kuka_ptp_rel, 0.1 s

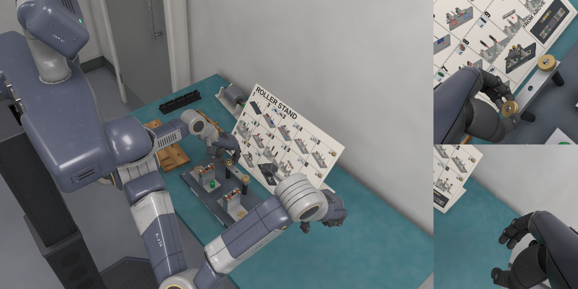R joints 97 70 -49 95 78 -94 -13, 371 -520 368, 0 0 -100, 100 0 0, 37, tips 15 21 124, 24 73 125, 6 73 125, -10 41 66, -22 39 60. L joints 93 -49 -95 87 -37 -56 -21, 478 -70 111, 1 1 -100, -94 34 0, 17, tips 21 -33 123, 24 -67 126, 4 -63 124, -10 -42 57, -22 -41 51. Torso joints 735. Base. Camera -109 -775 1130, 42 56 -71, 79 -61 0

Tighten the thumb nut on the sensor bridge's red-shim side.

R: GRIP(37.2)
L: PTP_REL {A1 2.67, A2 0.92, A3 -1.37, A4 -0.29, A5 5.42, A6 -3.50, A7 -7.66}
L: GRIP(1.8)
L: SET_index({index_x 0.5, index_y 0.0, index_z -1.0})
